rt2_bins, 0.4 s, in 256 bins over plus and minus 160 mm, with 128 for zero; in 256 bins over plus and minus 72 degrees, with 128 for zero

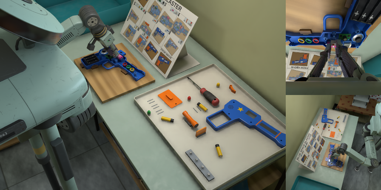R 591 301 78, 40 2 -92, -5 100 0, 13. Base. Camera -41 -734 1004, 43 56 -71, 78 -62 -3

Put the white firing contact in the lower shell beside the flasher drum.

0 128 128 126 128 128 128 255 128 128 128
